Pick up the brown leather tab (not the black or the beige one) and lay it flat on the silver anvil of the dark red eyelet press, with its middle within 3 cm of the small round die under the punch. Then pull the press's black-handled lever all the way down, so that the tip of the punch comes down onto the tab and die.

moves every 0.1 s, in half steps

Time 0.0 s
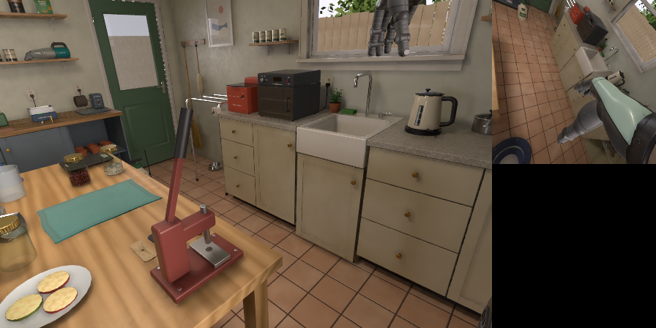C523 R572503388498600500499500600096t515488623i521606624m504606625r487607622l472604602e577513285

hold
Rm500498500
Ri498500500m500481499r500489501l500498501
Ri496500500m500456485r500458494l502476507
Ri495500500m502445462r502437467l506446496
Rm502460457r503450448l507440468
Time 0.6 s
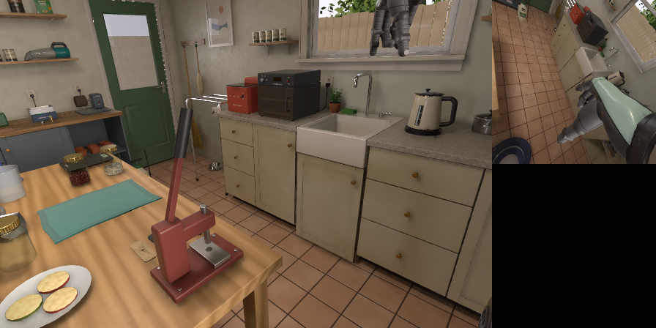C523 R572503388498600500499500600076t515488623i517605624m505552598r489549602l476561605e577513285

Ri498500500m502483470l505463455
Rl501490465
Rm500499494l500500486
Rm500500495r500501495l500501494
R495506502
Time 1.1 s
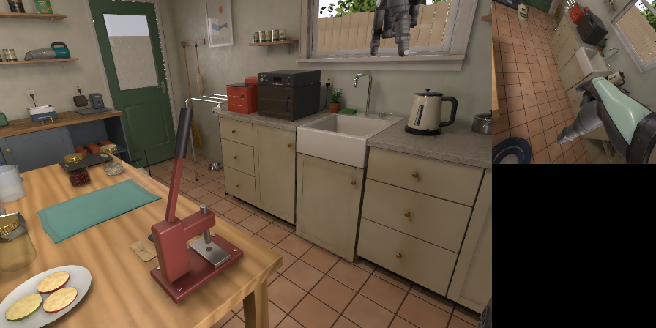C523 R572503388498600500499500600072t515488623i515605624m506543575r490540568l478539561e577513285

R484518506501498503500
R463538513499498506500
R440558522499496511500
R423574529497496514500
R414584531498494517500
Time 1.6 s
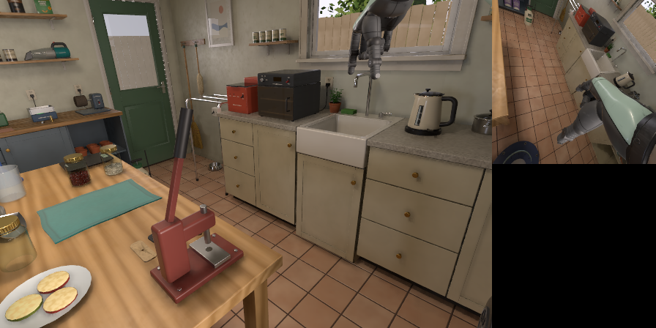C523 R561514392491600498496501600072t515488623i515606624m506543574r490540566l479539560e576514283

R408588533498494517500
R406590532498494517500e494502499
R406590534498494517500
R406590532500496518500
R406590532500496518500
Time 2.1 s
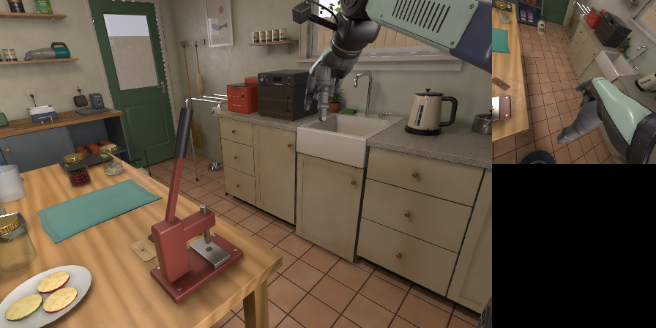C523 R539535400478598496492502600072t515488623i515606624m506543574r490540566l479539560e576514284

R407592530501496516500
R409594531498494517500
R410594534498494517500t500501500i500499500e517486548
R412588535500494518500t500512501i500489501e512488557
R414582531501496516500t500514501i500487501e494494553
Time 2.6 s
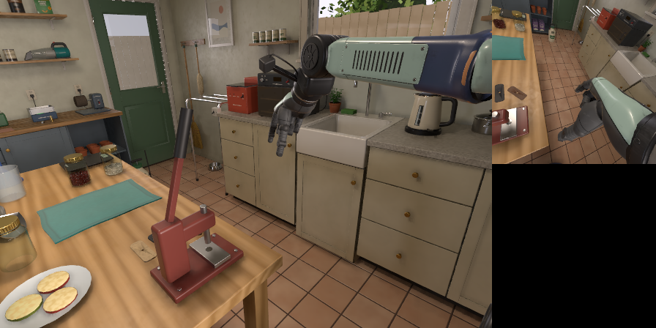C523 R518556407467594494487502599061t515495624i515598625m506543574r490540566l479539560e579511294

R414578530501496516500t500513499i500485495e457504539
R411582532499496515500t500511493i500486487e425514535
R409590536498494517500t500513485i500488484e413522538
R410596538498494517500t501510485i500497493e419524547
R411598537500494518500t500504491i500498495e428524552
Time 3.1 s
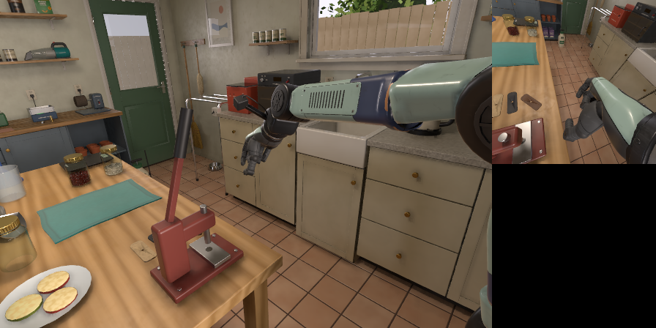C523 R498576414456589491482502598032t516515609i515580611m506543574r490540566l479539560e565514303

R412598530500496518500t499501498i500499499
R411598523500496518500t500504500i501494498m500500498r500500498l500500498
R412598515500496518500t500501500i500499500m500501500r500500499l501500500e435534546
R415600510500494518500t501505499i501496499m500500499r500500499l500500499e425544539
R420602504498494517500t500499498i500502499m500500501r500500501l500500501e419552529
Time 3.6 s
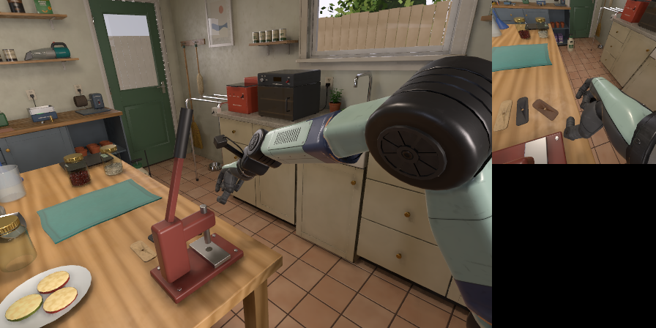C523 R478598418445583488478500598026t516518608i516575608m506544573r490540565l479539559e550521314

R430594502499496515500e421554520
R448572501500498513500e435548511
R467544499500498509500e454536502
R485520499e476520499
hold
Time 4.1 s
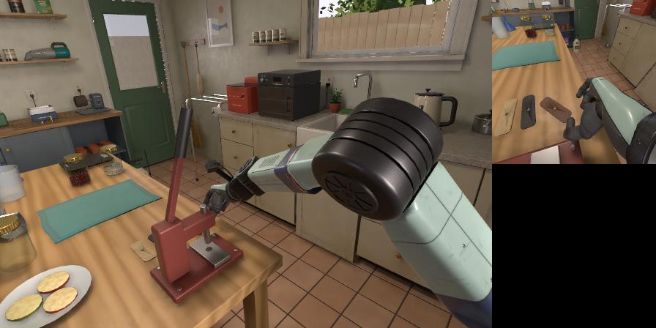C523 R469611418440579486476499597029t516516607i516578608m506543574r490540566l478539560e536531316

hold
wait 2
R494506499e491508496
R486514497e479518492
R471530495e463532489
R463542493e461538494
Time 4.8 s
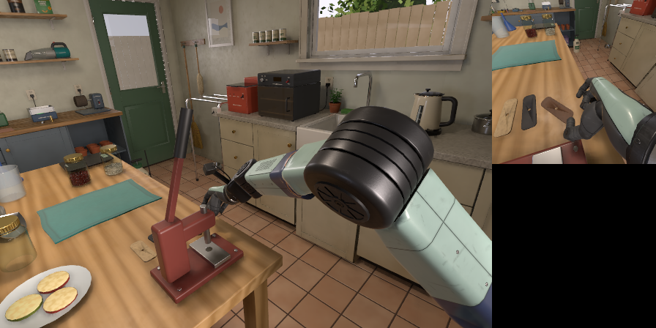C523 R467613418440579486476499597029t516516607i516578608m506543574r490540566l478539560e533534315

R459548493e462538499
R464544496e463538498
R472534498e466538492
R479526497e469534490
R486520497
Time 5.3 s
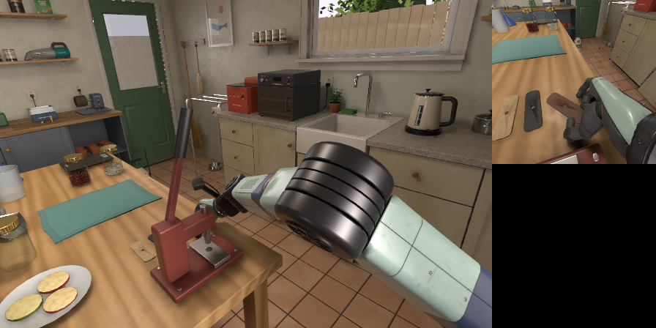C523 R459622417440579486476499597029t516516607i516578608m506543574r490540566l478539560e525542314

R487518496
hold
hold
Rt501505500i501495500
hold
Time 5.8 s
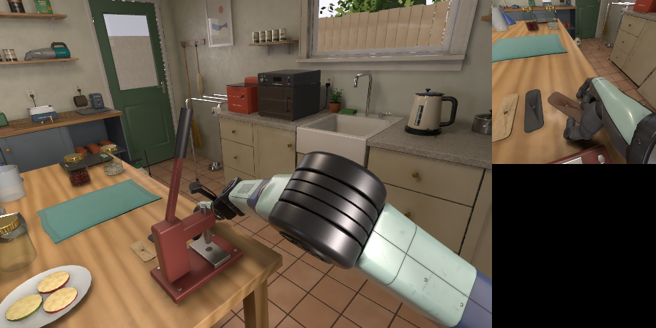C523 R458623417440579487477498597028t516517607i516577608m506543574r490540566l479539559e523544313

Ri501495500
Rt500503500i500495500
Ri500495500
Ri500495500
Rt500498500i500499500
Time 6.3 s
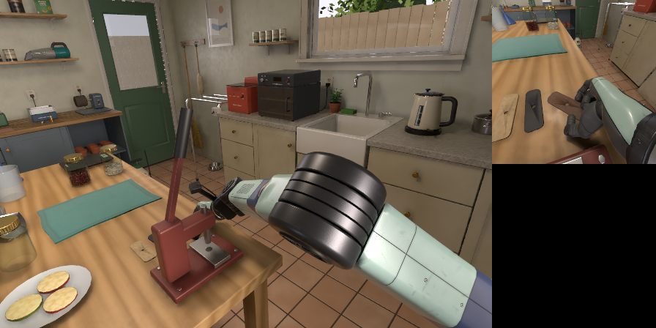C523 R458623417441579487477498597020t516522607i517569608m506543574r490540566l479539559e523544313

Rt500500499i500498499m500500499r500500499l500500499
Rt500503499i501496498m500500497r500500497l500500497
Rt500505499i501494498l501500497
Rm500500497r500500497
Rm500500497r500500497l501501498
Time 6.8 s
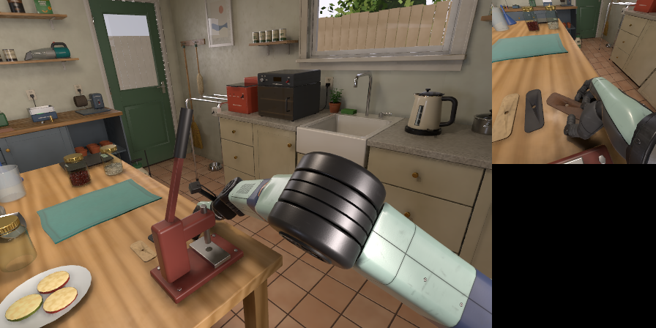C523 R458623417440579487476498597019t517522607i517569608m506544570r490540562l479540556e523544314

Rm500500497r500500497l500500498
Rt500504498m500500497r500500497l500500498
Rm500500497r500500497l500500498
hold
R499504497m500500497r500501498l500501498
R499498497
R498490499
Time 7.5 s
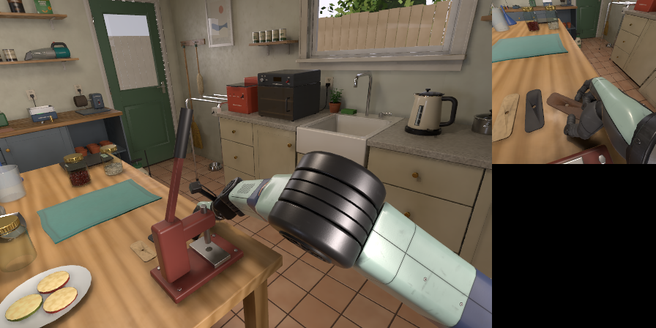C523 R458623416440579487476498597019t517522607i517569608m506544564r491540558l479541552e523544314

R498480499m500501498r499501499l500501499
R499466502500496500500t500502499i501495498m500501499
R499454502500490500500t500501499i501496499m500500501r499502500l500500501
R501448503500478500500m500500503r500501502l500499502
R501448503499466502500m500500504r500500502
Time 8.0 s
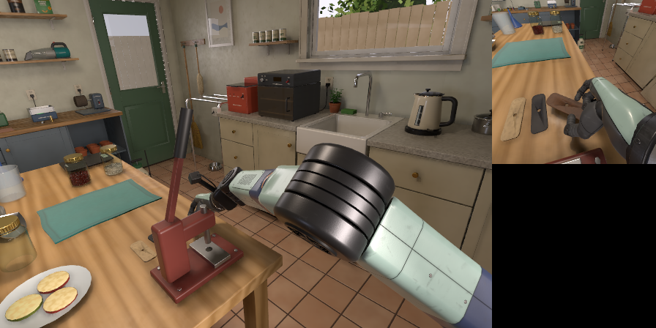C523 R457615416441579483471499596019t517522607i517569608m506544564r490542558l478541553e526541314

R508454502500458500500i500496498r500499502l500499502
R520464501500454500500
R538474496500454500500
R554484495499454502500
R563494493499454502500e512498544
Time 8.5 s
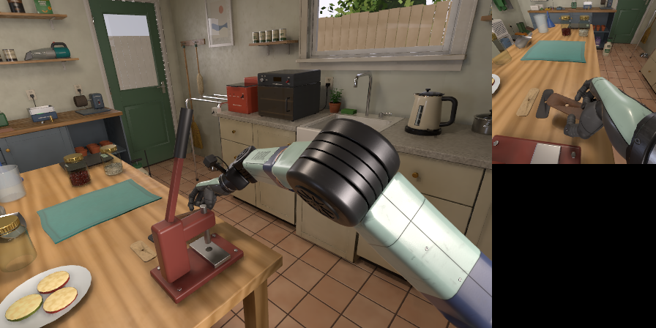C523 R463608416450579464440498580020t517522607i517569608m506544567r490541560l478540554e531537325

R568502493500454500500t500502499i501495498e505508545
R566506492500454500500t500503499m500500499r500501499l501501499
R563508493498454499500i501494498m500500498r500501498l501501498
R563508493498452499500t500504498m500500497
R563510493498452499500r500501498l500501498
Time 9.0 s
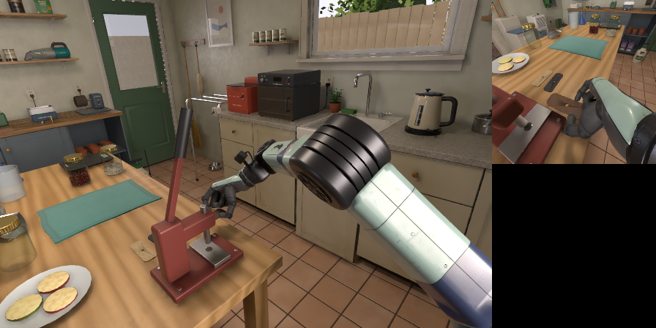C523 R477609414466579449416499554019t517522607i517569608m506544565r490542558l479541553e533539335

R560508491500456500500m500500498r500501498e497524543
R550508493500464500500e490526531
R534504494500476500500
hold
R505500498t500502499i501495498
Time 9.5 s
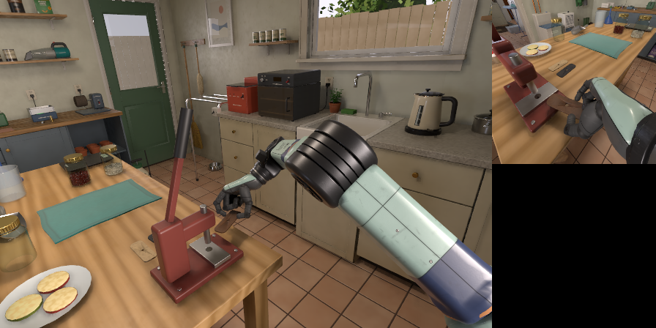C523 R487610412479579442405498532019t517523607i517569608m506544563r490543557l478542551e533542342

Rt500501499i501496499m500500502r500499501l500499501
R500500500498500499500m500500503r500499502l500499502
Ri500496498m500500503r500499503
Rm500500502l501499502
R497502496
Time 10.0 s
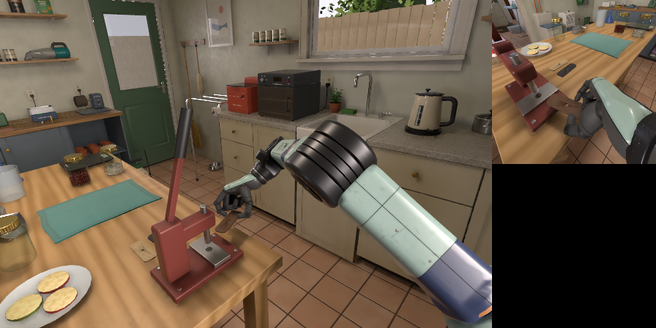C523 R488610412480579442405499532019t517522607i517569608m506544567r490541559l478541554e533543342

R493504488
R484510474
R474514458
R468516447
R465512439
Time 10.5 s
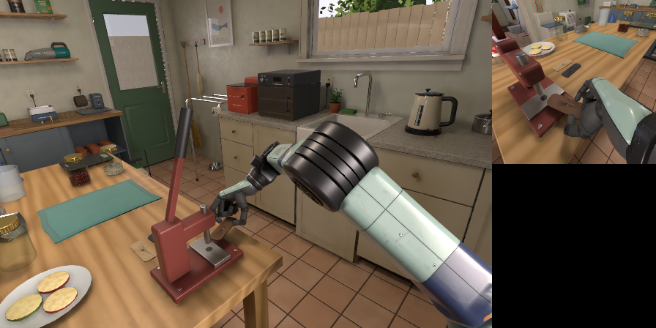C523 R483612405480579442405499532019t517522607i517569608m506544567r490541560l479540554e531541337

R467510440
R469506440
R474506449
R479506461
R485510475
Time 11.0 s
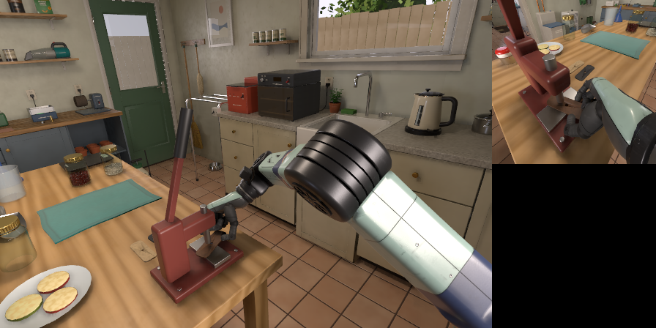C523 R477614393480579442405499532019t517522607i517569608m506544567r490541560l479540554e530539327

R490512484
R494512490
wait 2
R498502499
Rt499502499i501495499
Rr500500499
